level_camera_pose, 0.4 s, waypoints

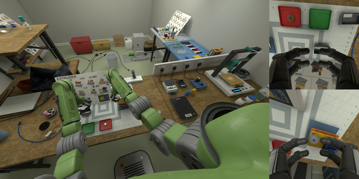R -131 675 442, 8 99 -13, 85 0 52, 28, tips 18 -22 130, 18 22 131, -18 22 131, -18 -22 130. L -387 642 337, 3 100 1, -96 4 -27, 22, tips 18 19 131, 18 -19 131, -18 -19 131, -18 19 131. Base. Camera 786, 0 78 63, 100 0 0
R467669360508599487585500552028t500500500i500500500m500500500r500500500 L403661334503600501404504473022t500500500i500500500m500500500r500500500 B500500500

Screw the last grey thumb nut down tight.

R469669362514599493542500591028i500501500m500499499r500501500 L403661334503600501404503473023
